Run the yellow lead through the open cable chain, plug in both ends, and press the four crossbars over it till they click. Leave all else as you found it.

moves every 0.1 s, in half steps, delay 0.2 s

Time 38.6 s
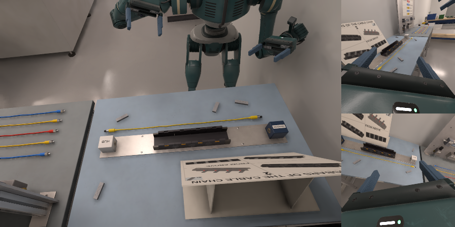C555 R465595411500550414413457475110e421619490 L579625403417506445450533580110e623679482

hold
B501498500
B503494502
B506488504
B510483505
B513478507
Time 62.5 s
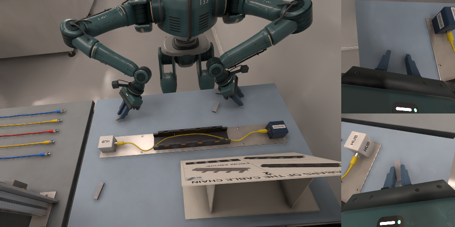C555 R428662363443572461443500582015e397590414 L563663380562576481471500404040e594584402

R568482455500462500500e526482479 L490478503
R572490453502462498500e530484477
R572490455502462498500e528488479
R572490455502462498500e526492481
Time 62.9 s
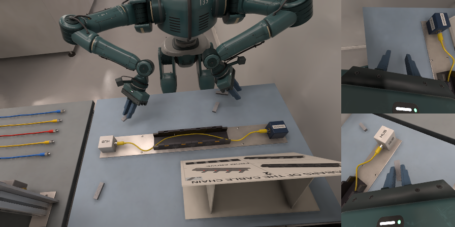C555 R439656356454573449426500567015e401587411 L560656381562576481471500404040e592581403

R572490455502462498500e524492484
R570490457502462498500
R572490457500462500500 L500498500
R572492459500462500500
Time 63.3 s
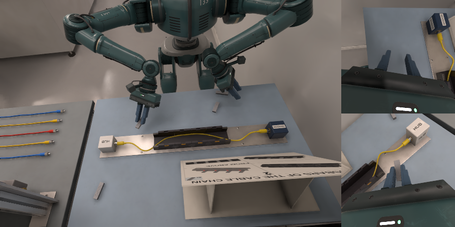C555 R457653345473575439408500540015e408584406 L560656381562576481471500404040e592581403

R570494459502462500500
R568496461502462498500e527498485
R557502468502466498500
R534512481502474500500
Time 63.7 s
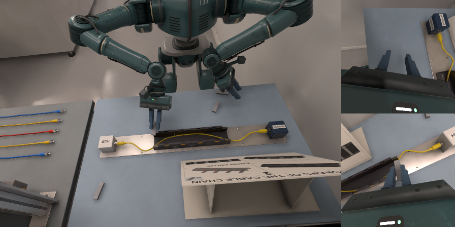C555 R473652335491575435401499512015e415584402 L560656381562576481471500404040e592580403

R515516490500482500500
R504510498
hold
hold
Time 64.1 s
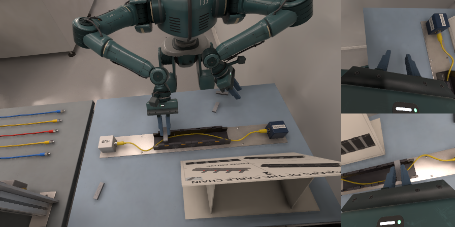C555 R479654332503576435400500495015e416586401 L560656381562576481471500404040e592580403

hold
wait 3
R500508498502500500500 L494486503
R502514496504502500500 L484468506
R502514498 L471444509e475446511
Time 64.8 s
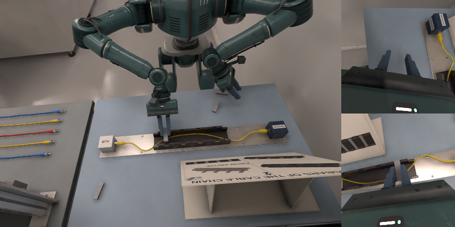C555 R479654332503576435400500495015e416586401 L560656381562576481471500404040e592580403

R500510500 L463428510e462424518
R498508500 L469438509e468430521
R500506500 L481460508e477460514
R502506498 L490480503e493484507
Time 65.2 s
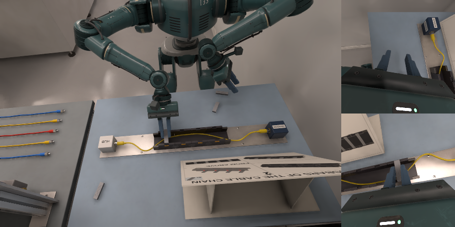C555 R479657331503577436400500496015e417588400 L553643383562576481471500404040e586567406

R502506498498500500500 Le500496502
R500506498494500499500
R500510500490500499500
R500514500492500499500 L500500500
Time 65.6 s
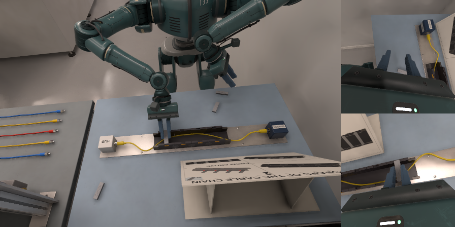C555 R479658331503576435400500496015e416589400 L552639383562576481471500404040e584565407

R500522502
R500524502
hold
R500512500
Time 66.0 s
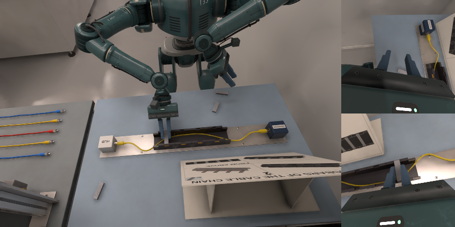C555 R479659331503572430400500496015e416590400 L552639383562576481471500404040e584565407

R500502500
R500498500
R500496500
hold
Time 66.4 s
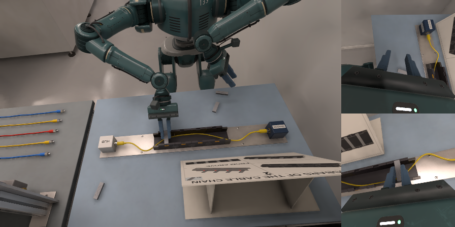C555 R479659331503572431400500496015e416590400 L552639383562576481471500404040e584565407

hold
R500496500500500500519
hold
R500500502502500500500
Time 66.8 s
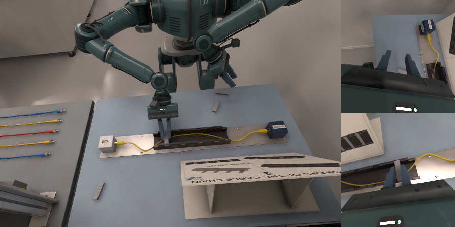C555 R479658331503573431400500496019e416590400 L552639383562576481471500404040e584565407

hold
hold
R500500500
R500492502500500500506e500488502 L500502500500506502500
R498478504 L498504496502514502500
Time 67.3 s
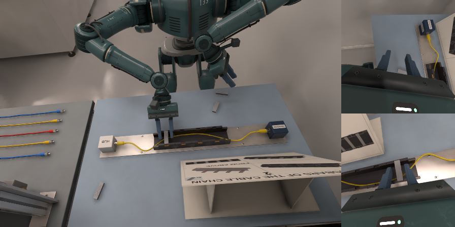C555 R479658331503573432400500496034e416590400 L552639383562576481471500404040e584565407

R481472496498502500500 L493508495502524502500
R449476475496508500500 L491512493500532502500
R427484453494512501500 L489512491500536502500
R416496444492512501500e472506517 L489512491500538502500
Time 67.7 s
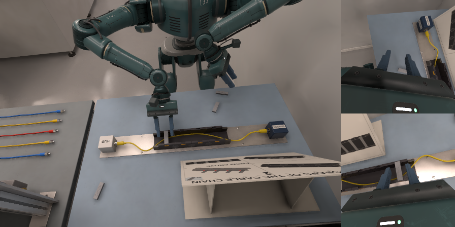C555 R478655331503573431400500496040e414587401 L551640383559577476461501408040e586565407

R412506442492512501500e479508512 L489512491500538502500
R412506440492510501503e481512510 L489512491502536500500
R414506442492510499500e485514508 L489512493502536500500
R412508442492512501500 L489512493500538502500
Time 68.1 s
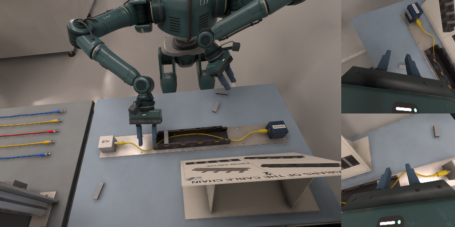C555 R458653318495569427400500506040e408589405 L548643380548578460435501424040e589566408

R414506442492512501500 L489512493500538502500
R414504440492512501500 L487512493502536502500
R412506442492512501500 L487514493502536502500e523502508
R416506444494512501500 L487512493502538502500
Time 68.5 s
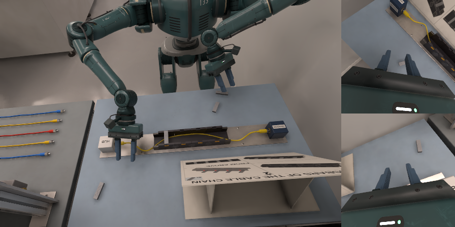C555 R439655305489564424401500515043e406593406 L546646379534579449416501446040e594567409

R433506454494510501500 L487512495502538500500
R455502468 L489514495502538500500
R476502482498502500500 L489512495502536502500
R489500493498502502500 L487512495502536502500
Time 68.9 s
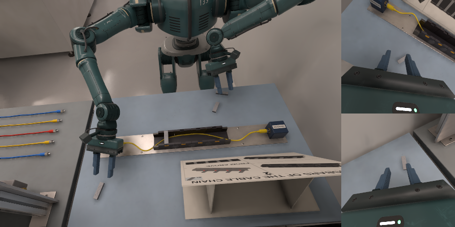C555 R422656295483561423403500522043e408597404 L543649378518580443404501471040e600569411

L488512497502538500500e525506514
L488512497502538500500e526504516
L488510497502536500500e525508514
L488512497502536500500e525510512
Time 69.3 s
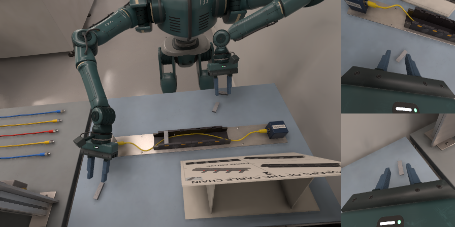C555 R420656293481560422403500523043e408598403 L540652377501582442400501499040e606570414

L488512497502538500500e525510514
L488512497502538500500e533524513
L492512497502534500500e533532511
L494510499500526502500e523520510
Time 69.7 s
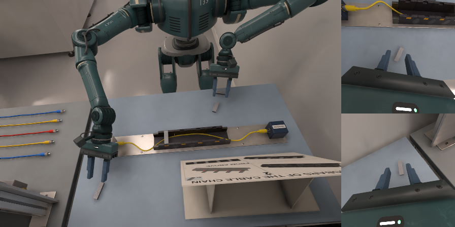C555 R420656293481560422403500523043e408598403 L537654377486583446404501527040e612574417

L494504501500516502500e511506507
L496502500500508500500
hold
hold
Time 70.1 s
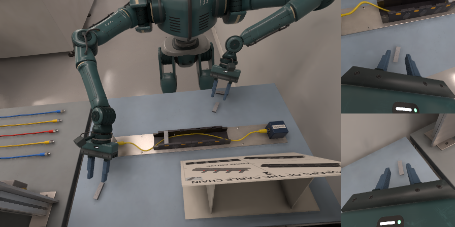C555 R420656293481560422403500523043e408598403 L536656376476583450410500543040e615576418

hold
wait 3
R497508492500500500497 L498510498
R494518484e519508486 L497522494
R491532475 L497536488
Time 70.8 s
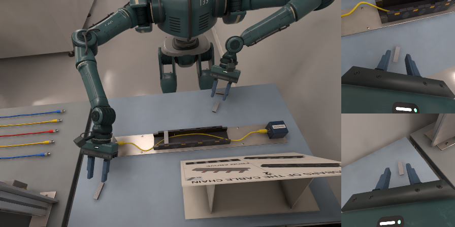C555 R420657293481560422403500523042e409598403 L536657376476583450410500543040e615577418

R489538469500502500500 L497544486
R491538475 L497540490500502500500
R496530484 L497530494
R497522494 L500522498500500500500e503528494
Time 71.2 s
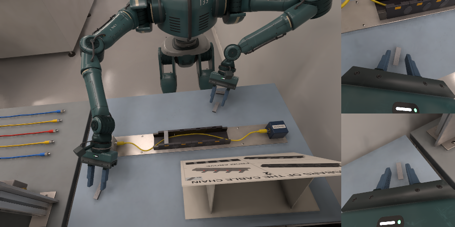C555 R418664287481560423403500524040e416604399 L535665374476583450410500544040e613583414

R498518498 L500518500e508530497
R498512500 L502512500e506518499
Le502506500
R500500500
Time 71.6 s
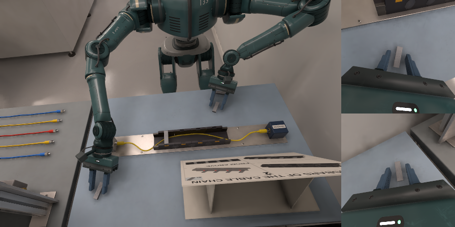C555 R417668286481560423403500524040e418607398 L535669374476583450410500544040e614588413

R500500500500500500460 L500500500500500500460
R500500500
R500500500
hold
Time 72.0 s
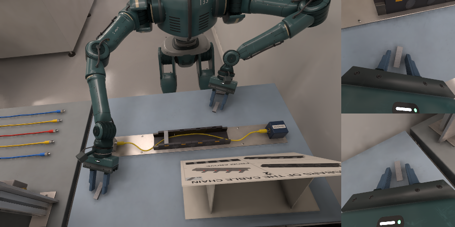C555 R417668286481560422403500524029e418607398 L535669374476583450410500544030e614588413

hold
hold
hold
hold
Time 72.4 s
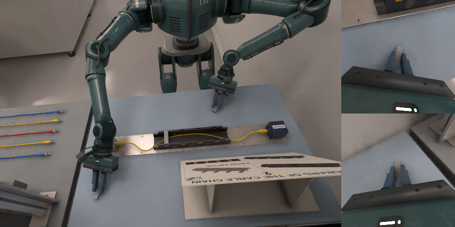C555 R417668286481560422403500524015e418607398 L535669374476583450410500544015e614588413

L500484498500498500500
L495468492500496500500
L481456468502488500500
L466452441504482500500
L454454424504478500500e430466465
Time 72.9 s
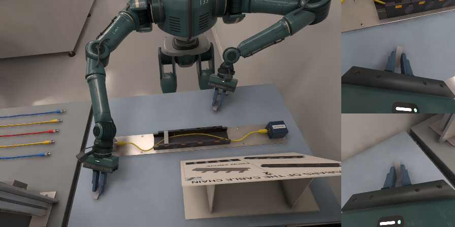C555 R417668286481560422403500524015e418607398 L534665372477583450409500542015e614586413

L450458419502476500500e422472464
L450460417502476500500e420484466
L450462417502474500500e416492468
L452464418502474500500
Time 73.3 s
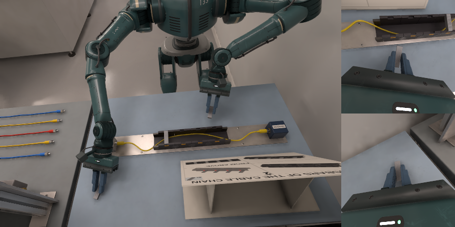C555 R417668286481560422403500524015e418607398 L523654353488585448403500523015e596579405

L454470422502476500500
L463494435502476500500
L476518456502478500500
L488532477502484500500
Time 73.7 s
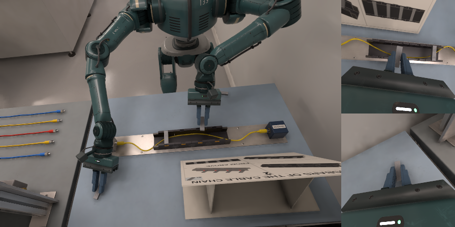C555 R417668286481560422403500524015e418607398 L513649337498586449400500504015e578581399

L497534492500490500500
L502522498
L502508500500498500500
hold
